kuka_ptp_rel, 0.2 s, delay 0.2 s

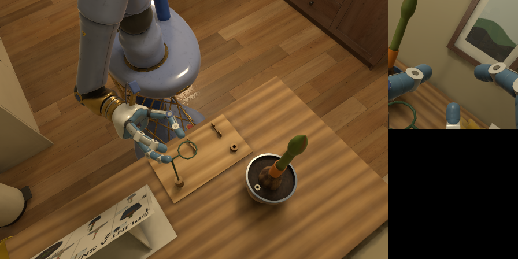R joints 6 30 -49 141 -63 -103 116, 480 -144 329, 95 31 0, 31 -95 -1, 56, tips 0 -36 147, 31 18 146, -31 18 147. Torso joints 583. Base. Camera 700 -198 843, -38 21 -90, 58 82 -5

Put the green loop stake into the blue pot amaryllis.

PTP_REL {A1 7.78, A2 2.82, A3 5.69, A4 -0.99, A5 -3.48, A6 -0.55, A7 -4.43}
GRIP(56.2)
